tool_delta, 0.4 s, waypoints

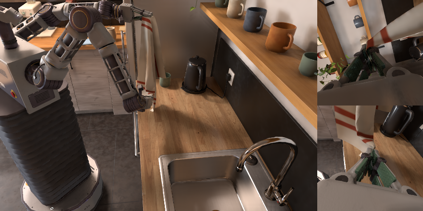R -41 736 999, 29 53 80, 94 0 -35, 2. L -47 340 1195, 98 7 -18, -7 100 1, 2. Camera 898, 1 61 79, 100 -1 0

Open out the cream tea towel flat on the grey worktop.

R500500500500500500498 L501499500500500500498
